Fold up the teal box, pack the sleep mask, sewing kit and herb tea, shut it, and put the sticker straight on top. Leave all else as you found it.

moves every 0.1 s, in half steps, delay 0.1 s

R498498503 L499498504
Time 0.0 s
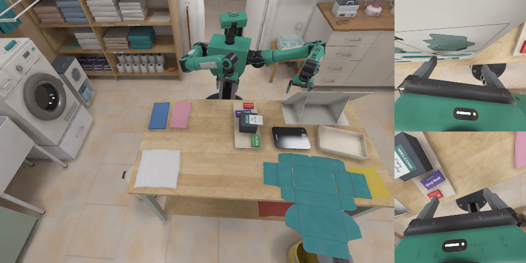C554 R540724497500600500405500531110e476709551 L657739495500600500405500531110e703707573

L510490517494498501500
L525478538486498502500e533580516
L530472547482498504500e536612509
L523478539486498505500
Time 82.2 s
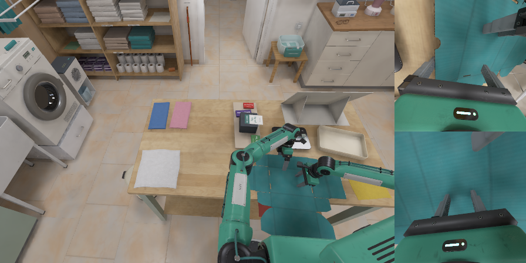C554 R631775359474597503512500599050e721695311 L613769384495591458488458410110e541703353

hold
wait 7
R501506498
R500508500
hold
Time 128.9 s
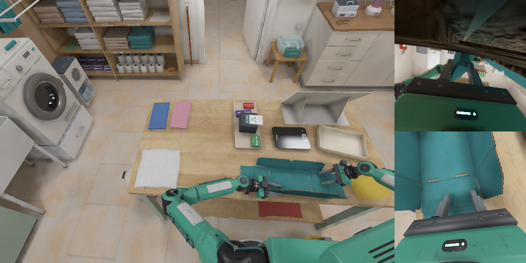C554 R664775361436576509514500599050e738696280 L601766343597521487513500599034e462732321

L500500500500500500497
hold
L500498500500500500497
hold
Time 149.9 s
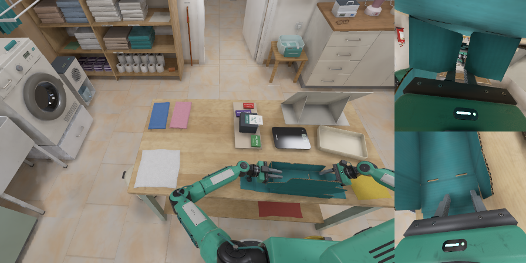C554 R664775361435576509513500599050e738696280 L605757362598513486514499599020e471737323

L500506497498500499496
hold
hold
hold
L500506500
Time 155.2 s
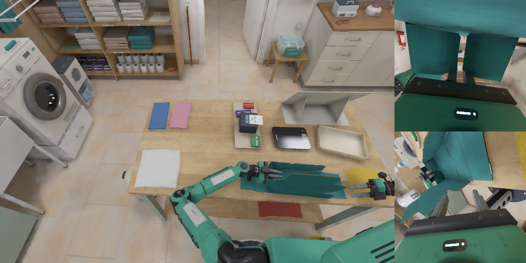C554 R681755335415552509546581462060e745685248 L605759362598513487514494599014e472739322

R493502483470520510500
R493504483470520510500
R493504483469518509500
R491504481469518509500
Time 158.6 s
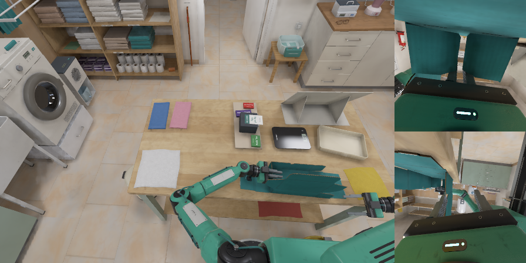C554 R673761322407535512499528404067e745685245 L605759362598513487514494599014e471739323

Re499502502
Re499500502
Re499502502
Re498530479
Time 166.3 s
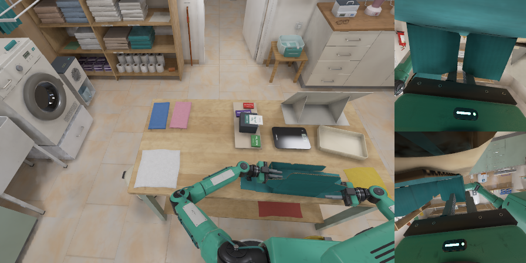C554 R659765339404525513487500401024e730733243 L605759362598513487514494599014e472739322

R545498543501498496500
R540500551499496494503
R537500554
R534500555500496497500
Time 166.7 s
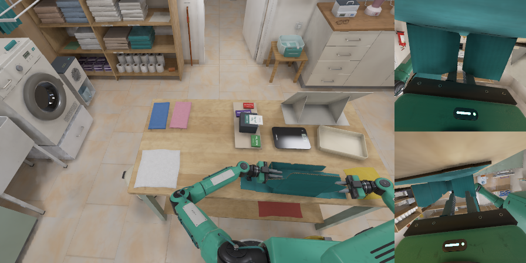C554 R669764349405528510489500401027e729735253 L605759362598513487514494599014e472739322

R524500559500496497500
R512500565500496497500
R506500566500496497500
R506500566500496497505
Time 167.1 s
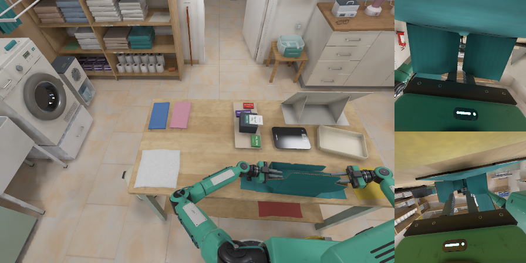C554 R674765362405529507492500400027e724738267 L605759362598513487514494599014e471739322

R506500566500496497500
R506500566501496498500
R499500566501494498500
R485504561501494498500
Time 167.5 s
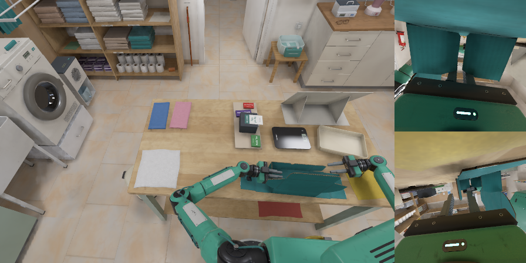C554 R675765376405530504496500400032e717739284 L605759362598513487514494599014e471738322

R464504546501496498500
R450504528
R458500504500504497500
R472500484498510499512e516510465
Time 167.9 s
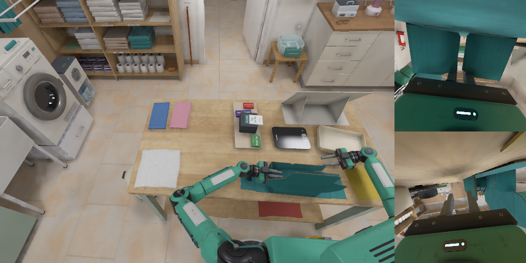C554 R668766385405530501499500400032e712741291 L605759362598513487514494599014e471738322

R486498472500516500500e527508446
R488500469500516500513
R487498471500512500500
R480498473502506501512
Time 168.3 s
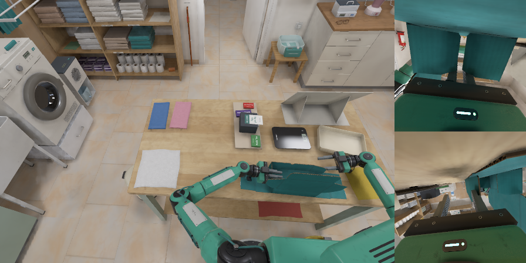C554 R665766379406531511488500401056e718742279 L605759362598513487514494599014e471739322

R473498480
R467500484500500500509
R465500490
R464500491500500500503
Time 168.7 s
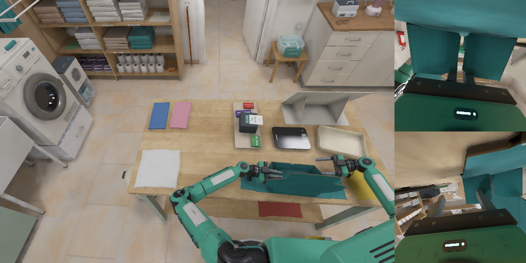C554 R659766375406531512487500401077e718743276 L605759362598513487514494599014e471739323

R462500495
R462500497
R464500499
R464498499
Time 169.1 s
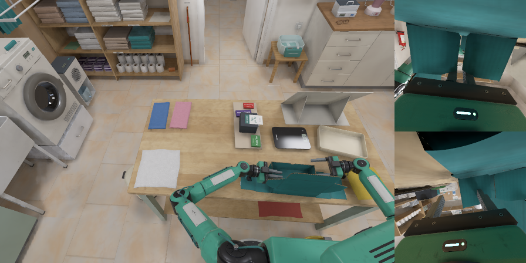C554 R652766375406531512487500401080e716745276 L605759362598513487514494599014e471739323

R469498492
R475498487500500500482
R478500486
R476500492500500500473
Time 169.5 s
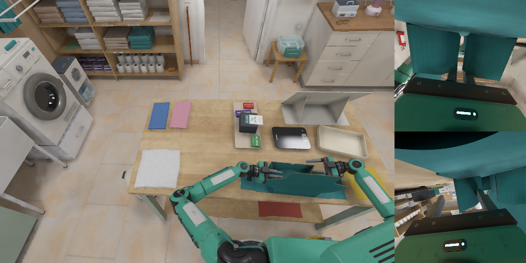C554 R646766373406531512487500401063e716746275 L605759362598513487514494599014e471739323

R477500498
R479500505500500500488
R486500509
R493500512500500500486
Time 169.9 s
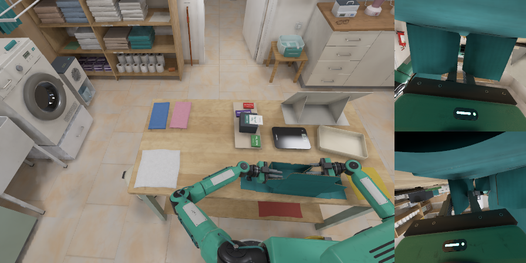C554 R641766373406531512487500401034e714747276 L605759362598513487514494599014e471739323

R498500513
R501500513
R501500508
hold
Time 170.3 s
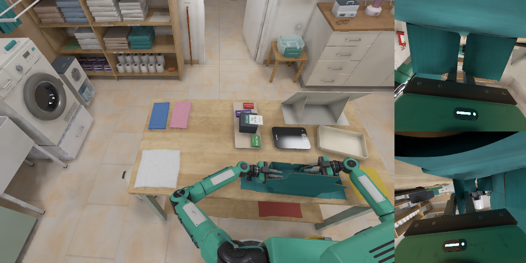C554 R641766375406531512487500401020e713748278 L605759362598513487514494599014e471739323

hold
R498498499500502500489
hold
hold
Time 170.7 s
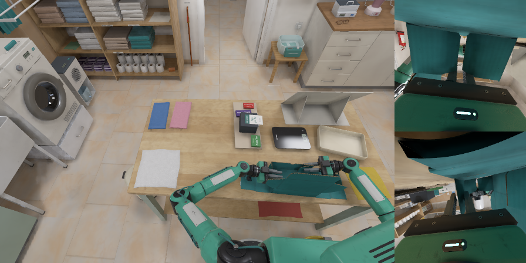C554 R641766375406531513487500401010e713748278 L605759362598513487514494599014e471739323

hold
hold
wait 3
R534496498500502497511
R567494492499502492500
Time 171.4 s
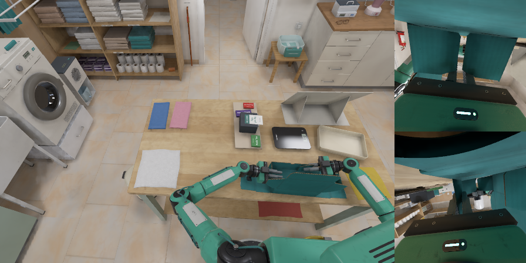C554 R641766375406531512487500401010e714747277 L605759362598513487514494599014e471739323

R583492484499502484500
R574492480496500478496
R565492478495500469500
R559492476496500465496
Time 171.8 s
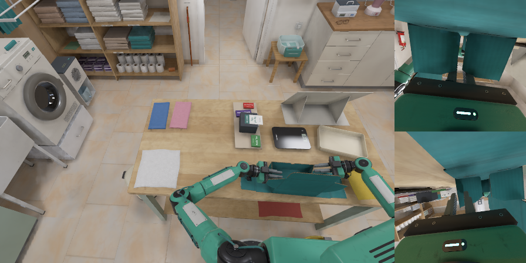C554 R658765372411543512486500401017e723738273 L605759362598513487514494599014e471739322

R556492474495500462500
R553494474495500462497
R550498475495500462500
R548504475494500461500
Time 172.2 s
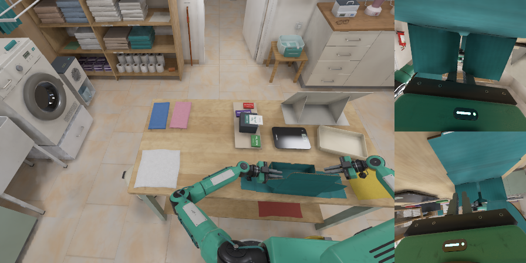C554 R670764367426566511486500401010e731726270 L605759362598513487514494599014e471739323

R545506476494500461500
R542506476495498462500
R542506476495498462500
R542506476495500462497
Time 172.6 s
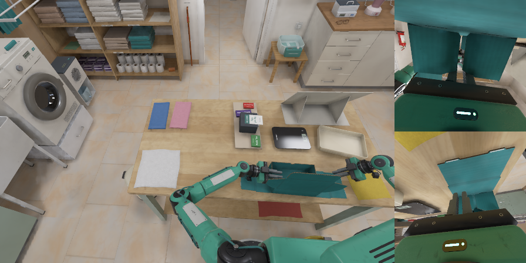C554 R680765362447585507487500401010e735719268 L605759362598513487514494599014e471739323

R542510476495502462500
R542516473494500461491
R540520472494500461500
R536524474495500462500
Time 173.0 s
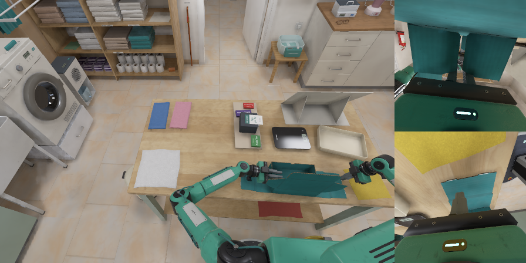C554 R689768356473596504486500401000e737714267 L605759362598513487514494599014e471739323

R529532477495500462500
R523536482494500464500
R510524490496500478500
R502508497
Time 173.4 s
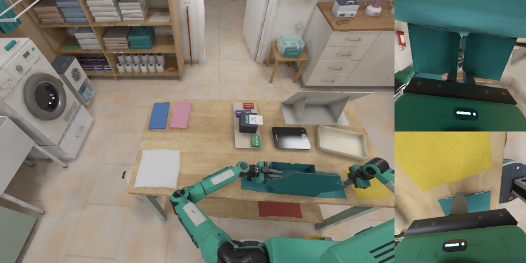C554 R695775352499600500486500401000e737715269 L605759362598513487514494599014e471739323

hold
hold
hold
R497500500
R496502499498498499500
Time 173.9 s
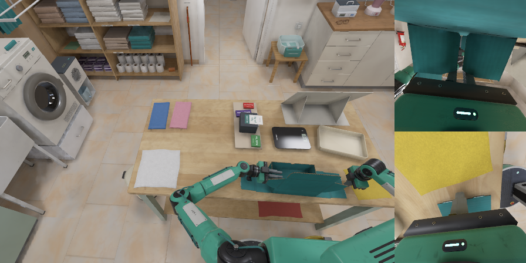C554 R695775352500600500486500401000e736715269 L605759362598513487514494599014e471739323

R496504499
R496504502500498500500
hold
R496502499
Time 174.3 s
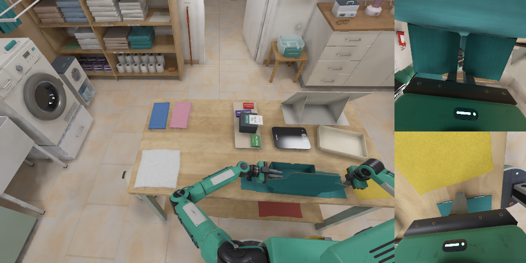C554 R695776352500600500488500401000e736716269 L605759362598513487514494599014e471739323

R496504499
hold
R498502499
R498498499 L498500499500500500500
hold
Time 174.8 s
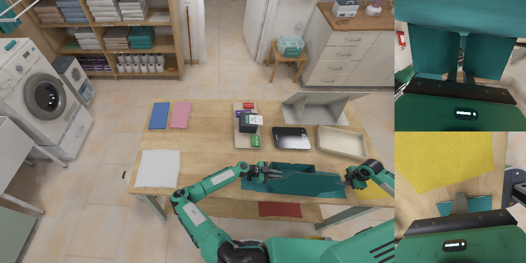C554 R694777352500600500488500401000e736716269 L605759362598513487514494599014e471738323

hold
hold
L498504499
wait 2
R497500500
R496500499
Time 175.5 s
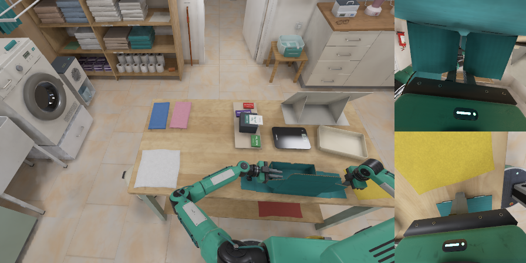C554 R694777352500600500488500401000e736716269 L605758362598513487514494599015e471738323

hold
R496500499
R493500500
hold
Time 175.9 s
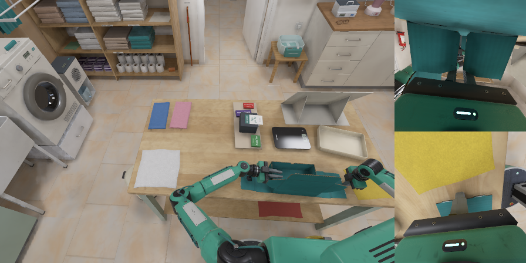C554 R694777352500600500488500401000e736717269 L605758362598513487514494599015e471738323

R498498499 L498498499500500500500
hold
hold
hold
